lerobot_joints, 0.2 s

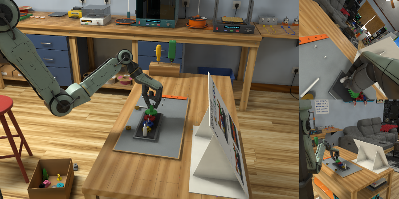R joints -5 17 101 -33 -90 30, 646 -60 71, -6 -18 -98, 80 -60 6, 1, tips 19 41 149, 21 69 150, 8 54 78, -13 51 69. Torso joints 671. Base. Camera -8 -1076 740, 47 75 -47, 85 -52 1
{"j1.pos": -4.9, "j2.pos": 16.6, "j3.pos": 101.2, "j4.pos": -32.7, "j5.pos": -90.5, "j6.pos": 30.1, "grip.pos": 1, "thumb_x.pos": 19.0, "thumb_y.pos": 41.0, "thumb_z.pos": 148.7, "index_x.pos": 21.5, "index_y.pos": 69.4, "index_z.pos": 150.3, "middle_x.pos": 8.0, "middle_y.pos": 53.7, "middle_z.pos": 77.9, "ring_x.pos": -13.3, "ring_y.pos": 50.5, "ring_z.pos": 69.0, "t1.pos": 670.9, "forward.pos": 0.0, "left.pos": 0.0, "turn_left.pos": 0.0}

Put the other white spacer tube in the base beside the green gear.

{"j1.pos": -5.0, "j2.pos": 16.4, "j3.pos": 100.8, "j4.pos": -32.8, "j5.pos": -90.0, "j6.pos": 30.5, "grip.pos": 0, "thumb_x.pos": 20.1, "thumb_y.pos": 47.9, "thumb_z.pos": 146.9, "index_x.pos": 22.2, "index_y.pos": 62.4, "index_z.pos": 148.5, "middle_x.pos": 8.0, "middle_y.pos": 53.5, "middle_z.pos": 78.1, "ring_x.pos": -13.2, "ring_y.pos": 50.2, "ring_z.pos": 69.5, "t1.pos": 670.9, "forward.pos": -0.3, "left.pos": 0.0, "turn_left.pos": 0.0}
